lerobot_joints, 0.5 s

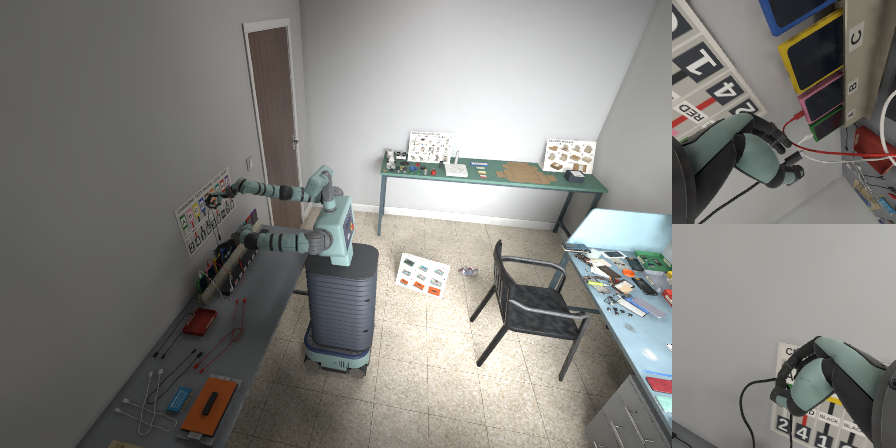R joints 111 4 -35 48 58 -66 90, 615 230 1296, 24 71 -66, 94 0 34, 0, tips 15 32 91, 16 43 92, 6 37 54. L joints 95 34 -96 76 88 -141 96, 611 242 997, -12 94 -31, -99 -12 0, 28, tips 13 -19 104, 18 -60 105, 4 -60 105. Torso joints 235. Base. Camera -317 1488 2147, 18 -81 -55, -98 -21 -1
{"right_j1.pos": 111.3, "right_j2.pos": 4.2, "right_j3.pos": -34.9, "right_j4.pos": 47.5, "right_j5.pos": 58.2, "right_j6.pos": -66.4, "right_j7.pos": 90.4, "right_grip.pos": 0, "right_thumb_x.pos": 14.8, "right_thumb_y.pos": 32.4, "right_thumb_z.pos": 90.7, "right_index_x.pos": 16.5, "right_index_y.pos": 42.8, "right_index_z.pos": 91.5, "right_middle_x.pos": 5.8, "right_middle_y.pos": 37.0, "right_middle_z.pos": 54.3, "left_j1.pos": 95.4, "left_j2.pos": 34.1, "left_j3.pos": -95.9, "left_j4.pos": 76.4, "left_j5.pos": 88.4, "left_j6.pos": -141.4, "left_j7.pos": 96.0, "left_grip.pos": 35, "left_thumb_x.pos": 13.2, "left_thumb_y.pos": -19.4, "left_thumb_z.pos": 104.2, "left_index_x.pos": 17.6, "left_index_y.pos": -59.8, "left_index_z.pos": 105.3, "left_middle_x.pos": 3.7, "left_middle_y.pos": -59.8, "left_middle_z.pos": 105.5, "t1.pos": 235.2, "forward.pos": 0.0, "left.pos": 0.0, "turn_left.pos": 0.0}

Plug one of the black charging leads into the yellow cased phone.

{"right_j1.pos": 111.3, "right_j2.pos": 4.2, "right_j3.pos": -34.9, "right_j4.pos": 47.4, "right_j5.pos": 58.2, "right_j6.pos": -66.3, "right_j7.pos": 90.3, "right_grip.pos": 0, "right_thumb_x.pos": 15.0, "right_thumb_y.pos": 37.0, "right_thumb_z.pos": 88.1, "right_index_x.pos": 16.9, "right_index_y.pos": 39.2, "right_index_z.pos": 89.8, "right_middle_x.pos": 5.7, "right_middle_y.pos": 37.0, "right_middle_z.pos": 55.1, "left_j1.pos": 95.0, "left_j2.pos": 34.3, "left_j3.pos": -95.9, "left_j4.pos": 76.4, "left_j5.pos": 87.8, "left_j6.pos": -140.9, "left_j7.pos": 95.6, "left_grip.pos": 35, "left_thumb_x.pos": 13.2, "left_thumb_y.pos": -19.5, "left_thumb_z.pos": 104.2, "left_index_x.pos": 17.6, "left_index_y.pos": -59.9, "left_index_z.pos": 105.3, "left_middle_x.pos": 3.7, "left_middle_y.pos": -59.9, "left_middle_z.pos": 105.4, "t1.pos": 235.2, "forward.pos": 0.0, "left.pos": 0.1, "turn_left.pos": 0.0}
